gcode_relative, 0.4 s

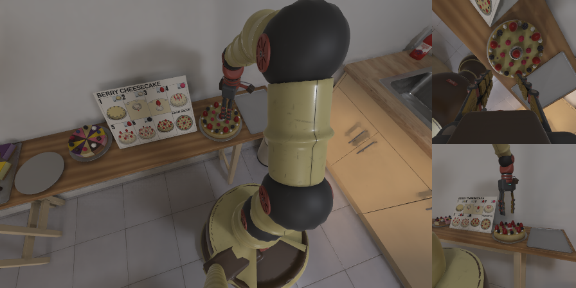R 494 -174 191, 0 0 -100, 64 -77 0, 60. Base. Camera 33 158 865, 43 -25 -87, -49 -87 0

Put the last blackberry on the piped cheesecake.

G91 G1 X-4.9 Y-48.0 Z13.4 A-0.1 B0.1 C-6.5 S117.8
